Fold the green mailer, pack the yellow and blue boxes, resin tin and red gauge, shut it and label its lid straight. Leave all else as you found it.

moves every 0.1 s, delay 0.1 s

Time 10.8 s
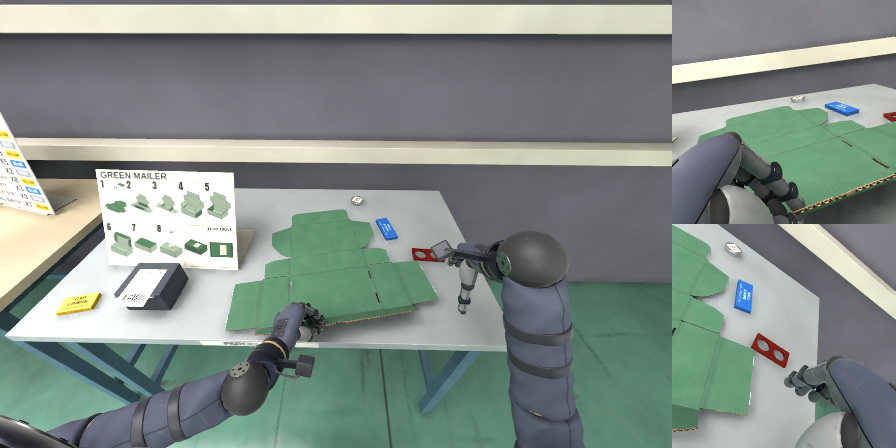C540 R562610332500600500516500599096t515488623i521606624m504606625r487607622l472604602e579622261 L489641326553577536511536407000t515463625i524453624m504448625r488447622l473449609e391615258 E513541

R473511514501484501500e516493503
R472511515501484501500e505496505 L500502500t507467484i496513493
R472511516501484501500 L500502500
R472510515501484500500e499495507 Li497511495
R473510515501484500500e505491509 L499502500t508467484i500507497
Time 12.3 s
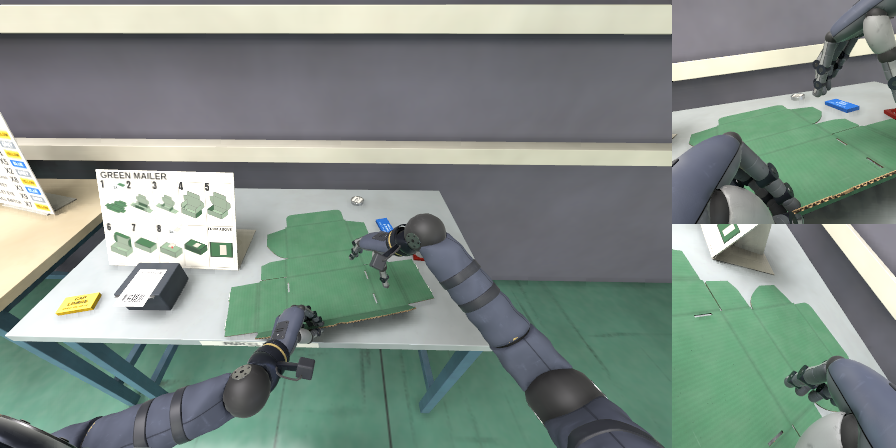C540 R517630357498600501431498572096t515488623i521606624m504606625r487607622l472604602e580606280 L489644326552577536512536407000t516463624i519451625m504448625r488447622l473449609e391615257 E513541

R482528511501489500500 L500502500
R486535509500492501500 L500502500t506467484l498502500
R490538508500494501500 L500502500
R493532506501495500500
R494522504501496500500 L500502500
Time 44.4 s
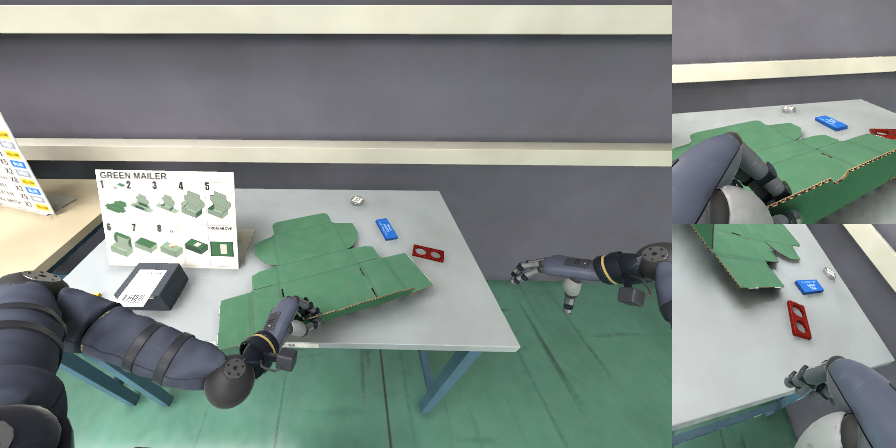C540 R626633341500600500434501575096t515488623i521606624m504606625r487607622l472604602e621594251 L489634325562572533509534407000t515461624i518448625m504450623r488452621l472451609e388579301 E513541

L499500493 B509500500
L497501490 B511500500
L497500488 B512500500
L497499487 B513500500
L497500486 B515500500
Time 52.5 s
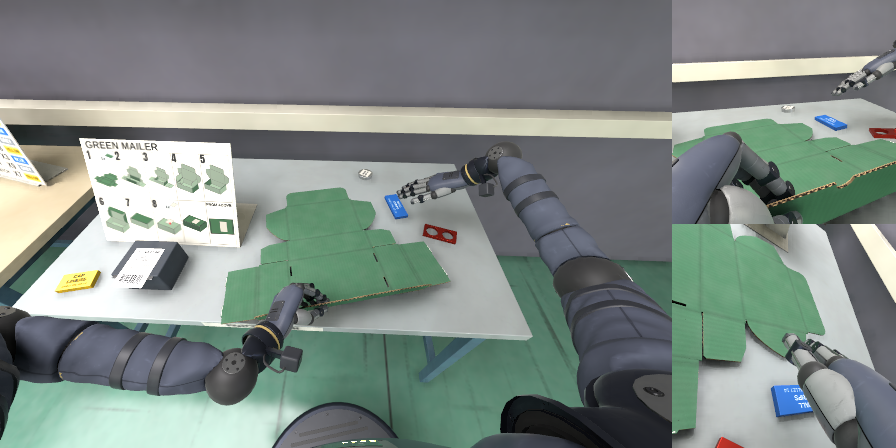C548 R571631383500600500409501542030t556604574i527644596m504654602r482645597l461620589e602592299 L492631311562572531507534406000t515462624i521449625m505449624r487451621l473452609e387586276 E490548

R497508504501499502500i500499501 L500498498504500500500
R494514507502498503500 L500497496506500499500
R493519509502497503500 L499497496508500499500
R491521510502496504500 L499496495509499499500
R492522510502496504500 L500496495510499499500
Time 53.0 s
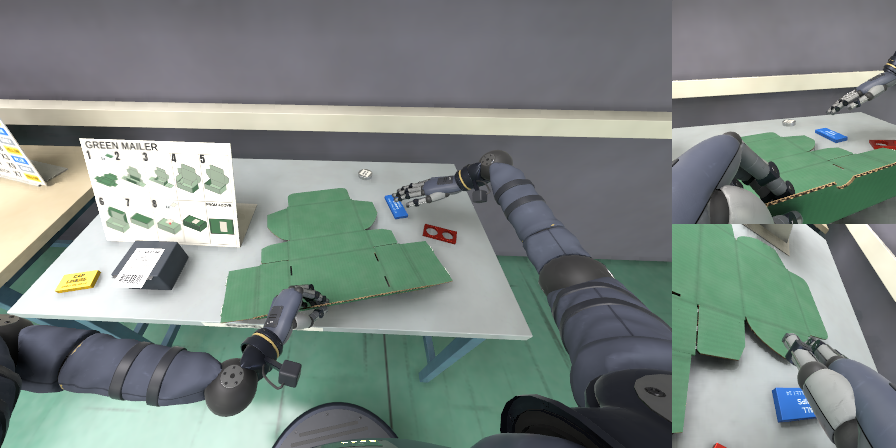C548 R568641388494600502407493537030t556604574i527643597m504654602r482645597l461620589e596594302 L492629309563566541509547412000t516462624i521449625m505449624r488451621l473452609e387589274 E490548

R492523509502497503500 L500496495510500499500
R491522508501498503500 L500496495510500499500
R490523506501499502500 L499496495509499499500
R490523505 L500497496509500499500
R493520503 L500497496508500499500
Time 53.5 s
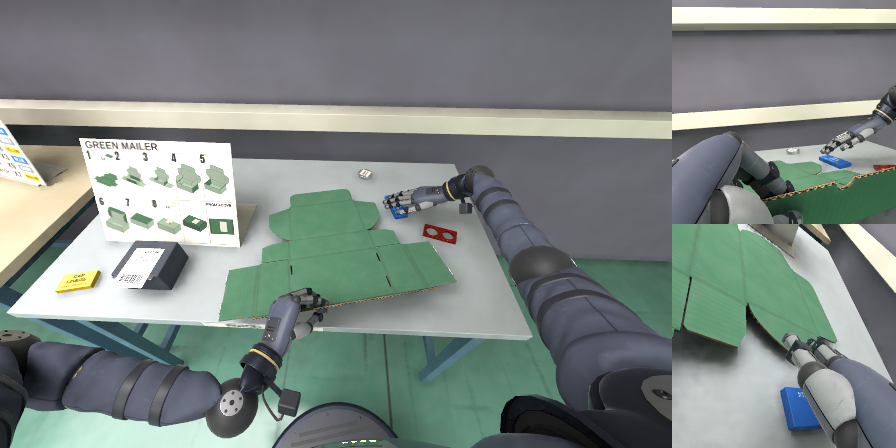C548 R563652391490599504407489535030t556604574i527643597m504654602r482645597l461620589e587595308 L492627307563558551510560421000t516462624i521449625m505449623r488451621l473452609e387594270 E490548

R495515502 L500498497506500499500
R497508501 L500498498504500500500
hold
hold
R505500499
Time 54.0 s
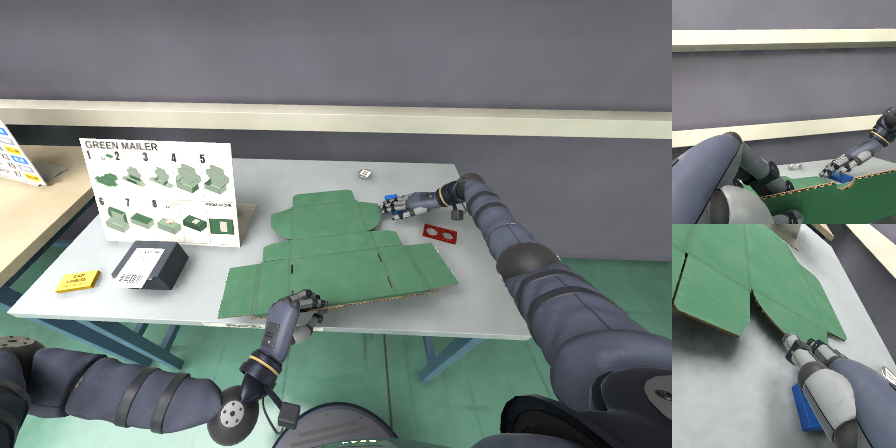C548 R562656392490599504407489535030t556604574i527643597m504654602r482645597l461620589e584595309 L492626306563554555510565424000t516462624i521448625m505449624r488451621l473452609e387595270 E490548

R510500498 L500499500
R509501498 L499495501499500499500
R504502497 L498489502498500499500e497492504
R501503497 L498487503498500500500
R501504498 L497487503498500500500
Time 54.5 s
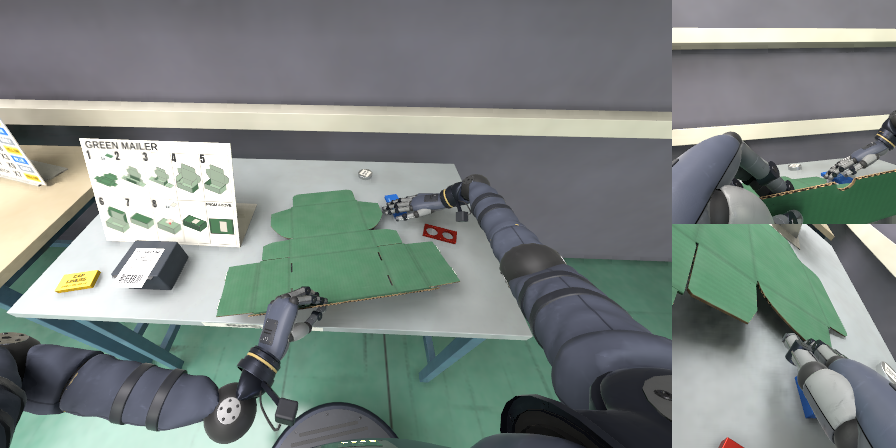C548 R565657391490599504407489535030t556604574i527643597m504654602r482645597l461620589e585595308 L491623307564555554511563423000t516462624i521448625m505449624r488451621l472452609e386592271 E490548

R500504498 L497487503498500499500
R498502498 L498487502498500499500
R497501498 L498487502498500500500
R496500498 L498487502498500500500
R493500499 L498492501
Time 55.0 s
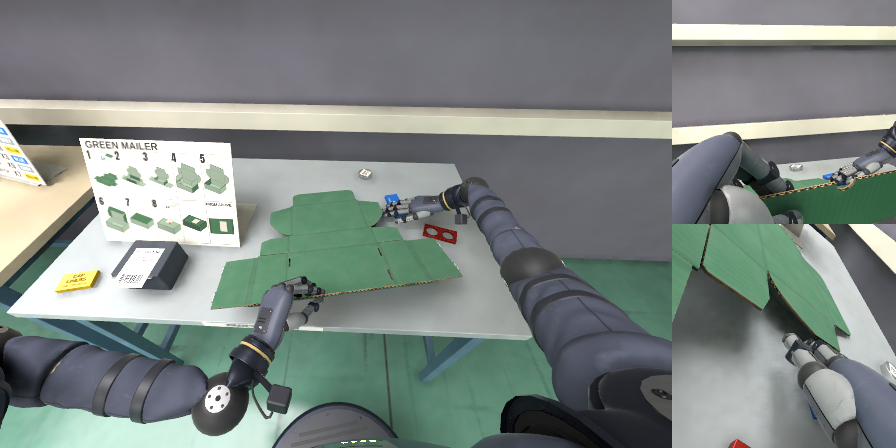C548 R564658390490599504407490535030t556604574i527643597m504654602r482645597l461620589e586596307 L490616308564557552511559420000t516462624i521448625m505449624r488451621l472452609e384588271 E490548

R489500499 L499497500
R485500497
R483500497
R484500498
R484501498 Lt502481492i498516492m500502499r501503499
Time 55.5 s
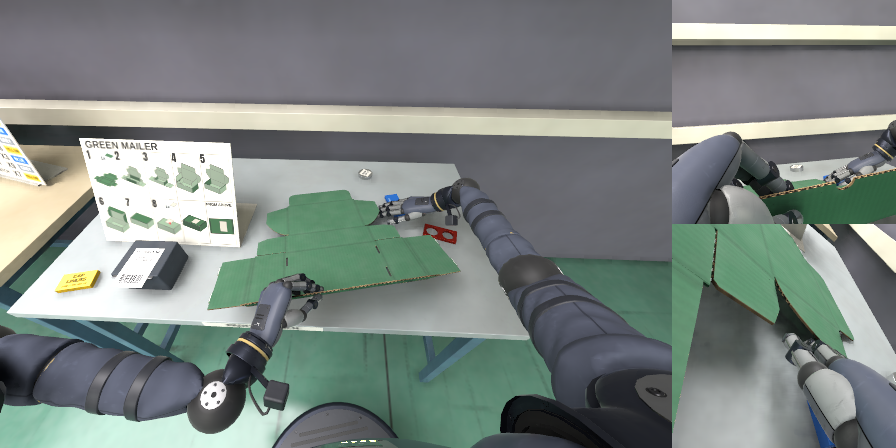C548 R556658389490599504407490535030t556604574i527643597m504654602r482645597l461620589e585599305 L490615309564557551511559420000t516461624i521448626m505449623r488451621l472452609e383587271 E490548

R486501498
R490500498 Li496515493
R495499499 Lt499479492i493511495m500501500r500502499
Lt499480492i495513494
Lt502480492i500519491m500503499
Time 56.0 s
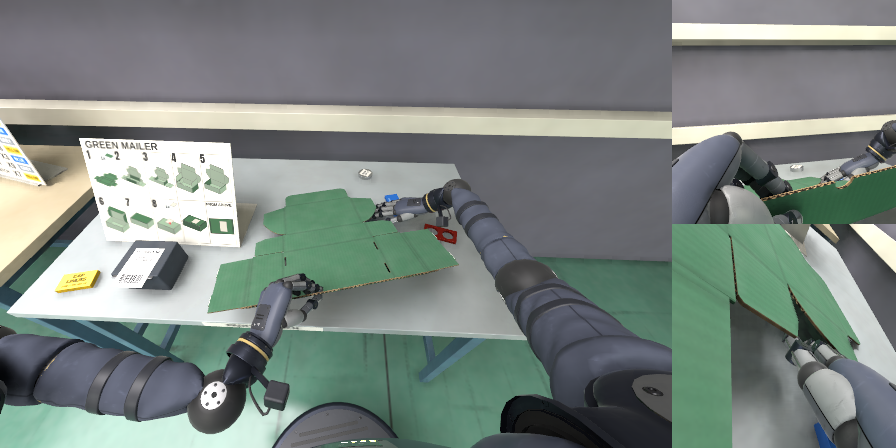C548 R552659388490599504407490535030t556604574i527643597m504653602r482645597l461620589e584601304 L490615308564557551511559420000t516461624i520448625m504449624r488452621l472452609e383587271 E490548

L500500500
hold
R499500500
R496500501 Lt501480492i499518492m500502499
R492501502 L500500500
R489501502 L500504500
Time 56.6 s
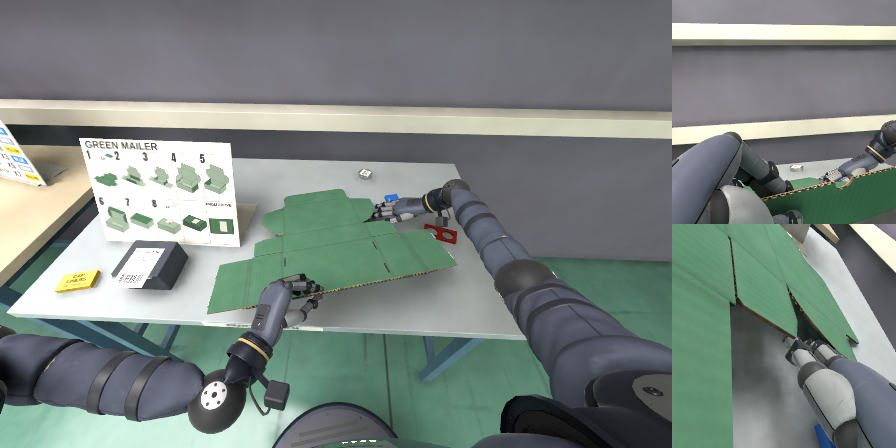C548 R550659389490599504407489535030t556604574i527643597m504653602r482645597l461620589e583601305 L490615309564557551511559420000t516462624i521448626m504450624r488453621l472452609e383587271 E490548

R488501502 L500509500499500500500
R490500502 L500514500498500499500
R492500502 L500518501498500499500
R494500502 L500520501498500500500e503503500
R496500502 L500519501498501500500e503503501
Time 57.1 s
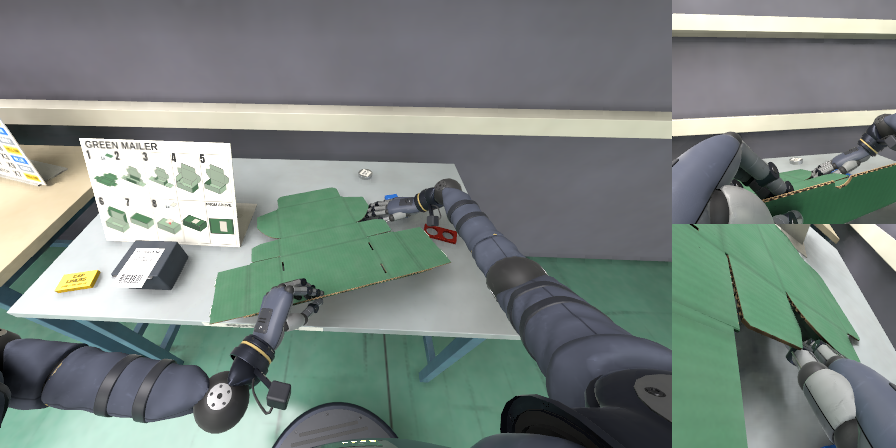C548 R545660390490599504407490535029t555604574i527643597m504653602r482645597l461620589e580601306 L490623309564558550512557418000t516462624i521448626m504450624r488453621l472452609e385590270 E490548

R498500503 L499520502498501500500e502505499
R499500502 L499520502497500500500e503506498
R499499503 L500519501e504505499
Rt501500500 L500520500498500500500
R500499502 L500520500497500499500
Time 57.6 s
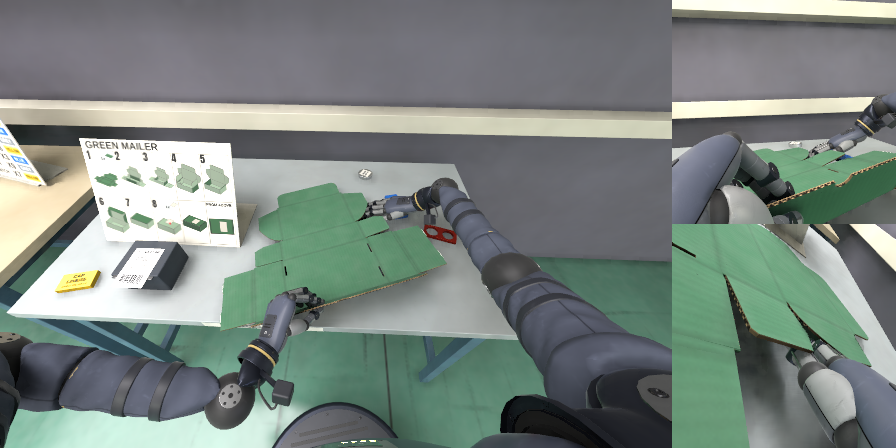C548 R544660391490599504407489535030t556604574i527643597m504654602r482645597l461620589e578600308 L490635309565560547512553416000t516462624i521449625m504450624r488452621l472452609e386593270 E490548

L500519501
Rt501500500 L500516501498500500500i499516492r501503498
R500500500 L500511500
Rt502499500 L499505500
Rt499500500
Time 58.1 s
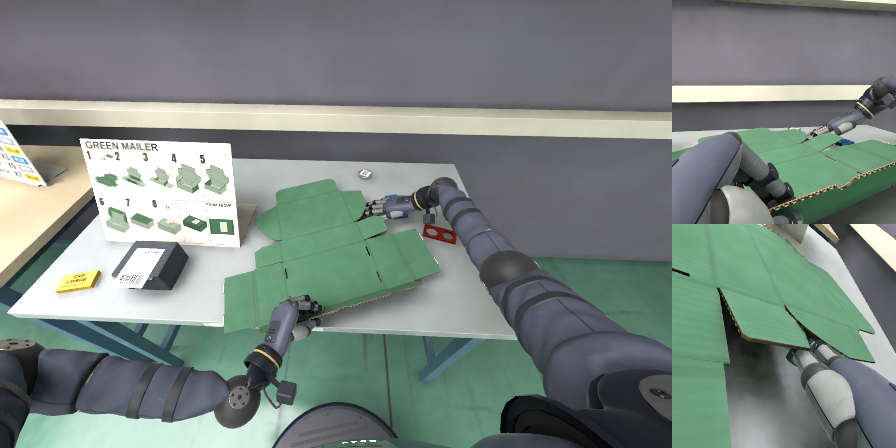C548 R544660392490599504407490535030t558603574i527643597m504654602r482645597l461620589e577599308 L490642310565560545512551415000t515463624i519450625m504450624r488452621l472452609e387596269 E490548

Rt501500500
Rt498501500 L500500500
hold
hold
Rt500500499 L500501500499502500500
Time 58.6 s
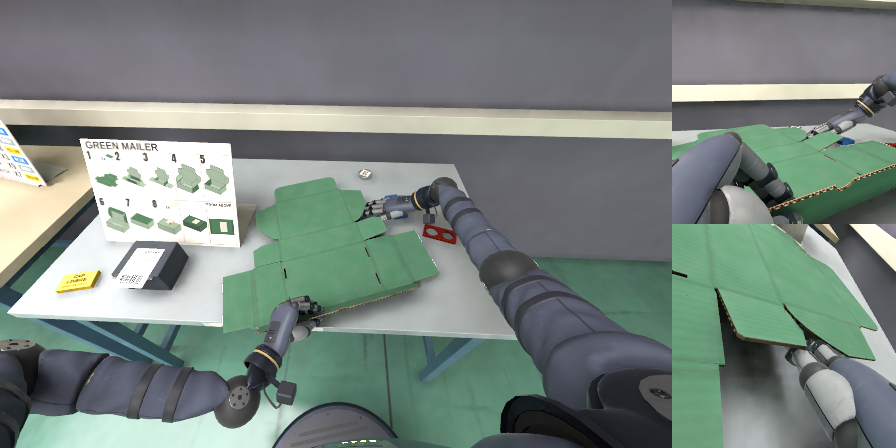C548 R544660392490599504407490535030t556604575i527643597m504654602r482645597l461620588e577599308 L490642310565561545512551415000t515463624i519450625m504450624r488452621l472452609e387596269 E490548

L500501500499504500500
Rt500500499 L500501500500504500500
Rt499501499 L500501500500504500500
Rt502500500 L499501500500504500500i500517492r500502499
L499501501500504500500
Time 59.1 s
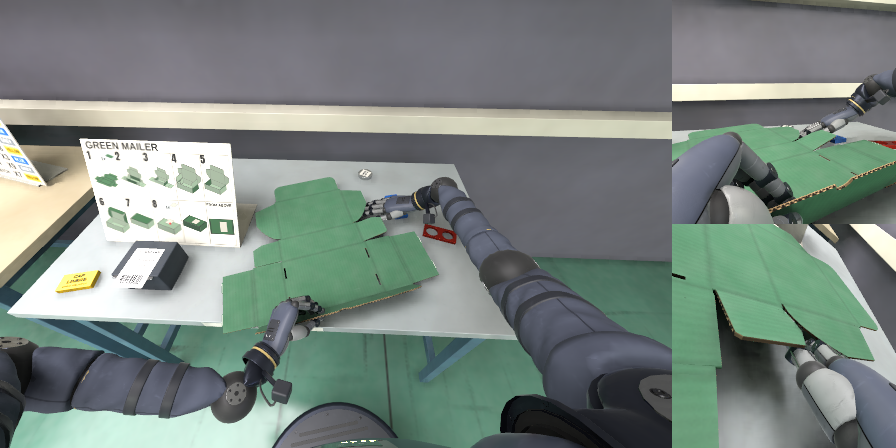C548 R544660392490599504407490535029t555604574i527643597m504654602r482645597l461621588e577599308 L490642310568561541506550414000t515463624i519450625m504450624r488452620l472452609e386593269 E490548

Rt501500500 Li499516493
Rt499500500 Li498514494m500501500
Lt500478491i497513494
Li495510496
Li493508497
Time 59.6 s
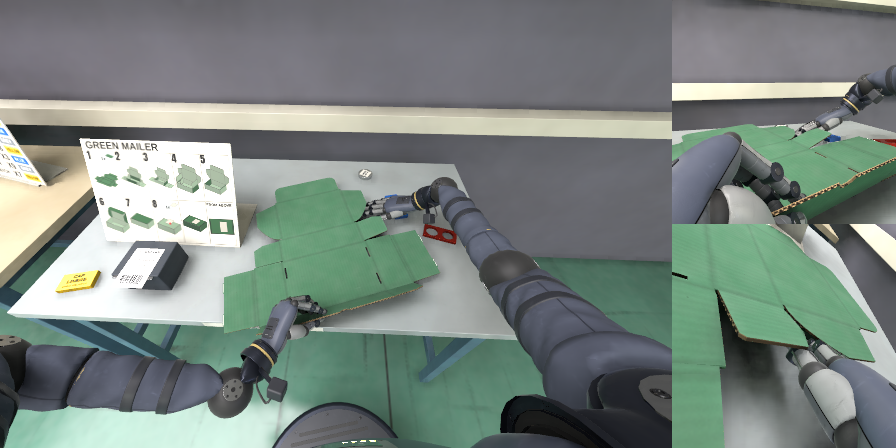C548 R544660392490599504407489535029t555604574i527643597m504653602r482645597l461621588e577599308 L490642310569561539504550414000t518464625i526451625m504450624r488453620l472452609e385593269 E490548

Rt499501500 Lt498477491i495511495
Rt501500500 Lt499479491i496515493m500502499
hold
Lt500489496i499508497m500501499r500501499
Lt502500500i504500500m501500500r500501500
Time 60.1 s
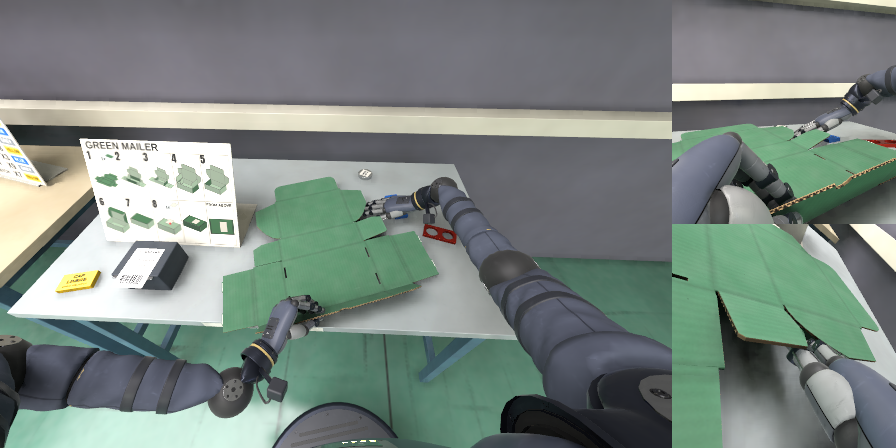C548 R544660392490599504407490535029t555604574i527643597m504654602r482645597l461621588e577599308 L490642310569561539504551414000t514463624i518450625m504449624r488452621l472452609e385593269 E490548

Lt502501500i504498501m500498500r500499500l500498500
Lt501502500i502497500m500497500r500497500l500497500
Lt501503499i501495500m500496500r500496500l499496500
Lt500507500i501488500m500491501r500492500l499489501
Lt499514500i501482499m500487500r500482501l499480501
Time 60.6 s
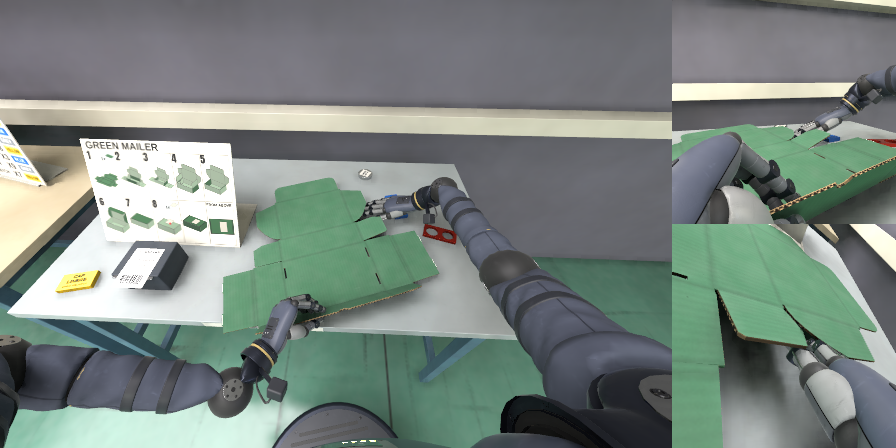C548 R544660392490599504407490535029t556604574i527643597m504654602r482645597l461621588e577599308 L490642310569561539504550414006t516467624i523445626m504445624r488448620l472448609e385593269 E490548

Lt499515500i499481499m500483500r500479501l500479501
Lt499509500i498488500m500486501
L500500499500500499500i498495500r500492500l501492499
hold
L500500500r500498500
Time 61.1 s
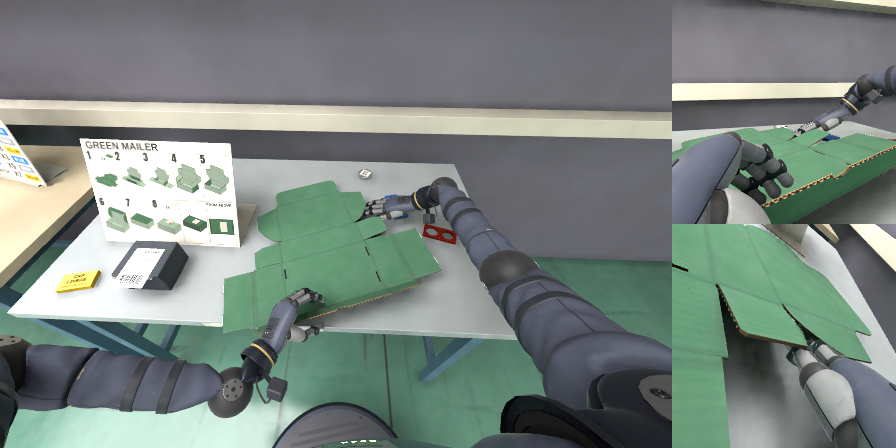C548 R544660392490599504407490535029t556604574i527643597m504653602r482645597l461621588e578599308 L490642310570561539504550414041t515481624i521425625m504425625r487425621l472423609e385593269 E490548

Ll500499500
hold
L501497498
L501492495e499496503
L502486492
L504480488
